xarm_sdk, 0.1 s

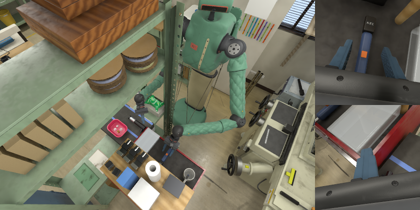R 788 -88 92, 54 63 -56, 75 -66 -1, 0. L 873 226 100, 63 2 -78, 3 -100 0, 56. Camera 1167 417 1355, -40 -35 -85, -62 79 -3
right.set_servo_cartesian([787.5, -88.1, 92.3, -179.0, -55.8, 48.0])
right.set_gripper_position(0)
left.set_servo_cartesian([873.0, 226.5, 99.7, 179.9, -39.1, 1.6])
left.set_gripper_position(432)

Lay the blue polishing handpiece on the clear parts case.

right.set_servo_cartesian([787.4, -88.0, 92.3, -179.0, -55.8, 48.1])
left.set_servo_cartesian([874.2, 227.5, 94.9, 179.9, -39.1, 1.6])
